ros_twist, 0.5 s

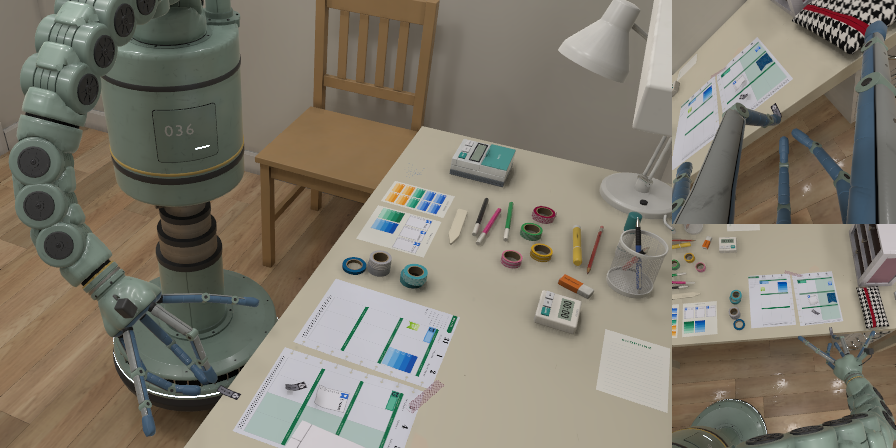R 657 -90 9, 54 54 -65, -46 -45 -76, 24, tips 0 -18 192, 139 -45 165, 11 15 191, -11 15 191, -138 -45 165. Camera 1366 -188 807, -75 32 -58, 36 93 4

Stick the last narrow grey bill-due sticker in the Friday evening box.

twist: {linear: {x: 0.000, y: 0.000, z: 0.000}, angular: {x: 0.00, y: 0.00, z: 0.00}}
gripper: {position: 0.024}
thumb: {thumb_x: 0.000, thumb_y: 0.000, thumb_z: 0.000}
index: {index_x: 0.000, index_y: 0.000, index_z: 0.000}
middle: {middle_x: 0.000, middle_y: 0.000, middle_z: 0.000}
ring: {ring_x: 0.000, ring_y: 0.000, ring_z: 0.000}
little: {little_x: 0.000, little_y: 0.000, little_z: 0.000}
